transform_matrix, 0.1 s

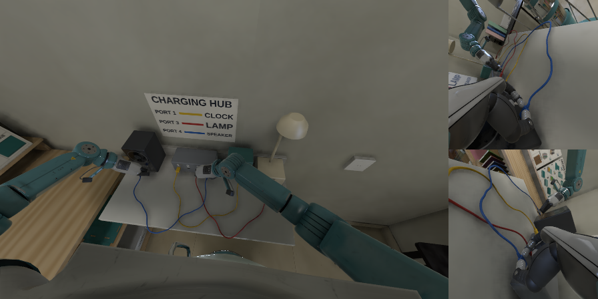R 442 124 32, 37 3 -93, -3 100 2, 2, tips 18 34 106, 18 58 108, 7 45 63. L 423 420 32, 36 2 -93, 6 100 4, 2, tips 18 -34 107, 18 -58 108, 7 -45 62. Base. Camera 116 9 631, 63 7 -77, 11 -99 0
right matrix: -0.929 -0.032 0.368 0.442 -0.022 0.999 0.033 0.124 -0.368 0.023 -0.929 0.032; gripper: 0.002; thumb: 0.018 0.034 0.106; index: 0.018 0.058 0.108; middle: 0.007 0.045 0.063
left matrix: -0.931 0.064 0.361 0.423 0.075 0.997 0.016 0.420 -0.359 0.042 -0.933 0.032; gripper: 0.002; thumb: 0.018 -0.034 0.107; index: 0.018 -0.058 0.108; middle: 0.007 -0.045 0.062
base: 0.000 0.000 0.000

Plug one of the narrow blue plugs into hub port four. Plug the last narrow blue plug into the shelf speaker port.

right matrix: -0.929 -0.032 0.368 0.443 -0.022 0.999 0.033 0.123 -0.368 0.023 -0.929 0.032; gripper: 0.000; thumb: 0.017 0.040 0.103; index: 0.019 0.052 0.104
left matrix: -0.932 0.064 0.357 0.424 0.075 0.997 0.015 0.419 -0.354 0.041 -0.934 0.032; gripper: 0.000; thumb: 0.019 -0.041 0.104; index: 0.019 -0.051 0.104
